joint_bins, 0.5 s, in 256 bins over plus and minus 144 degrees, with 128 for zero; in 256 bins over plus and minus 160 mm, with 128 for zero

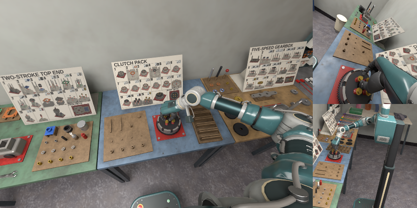R joints 44 57 -67 103 85 -48 -38, 469 -142 911, 1 0 -100, 33 94 0, 6, tips 13 32 124, 17 61 126, 7 45 63, -10 42 56, -22 42 51. Torso joints 814. Base. Head -11 53. Camera 126 -19 1527, 59 -11 -80, -19 -98 0

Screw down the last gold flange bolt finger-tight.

128 128 128 128 128 128 128 26 130 128 128 127 128 128 127 128 133 128 127 133 129 126 133 128 128 128 128 128 128
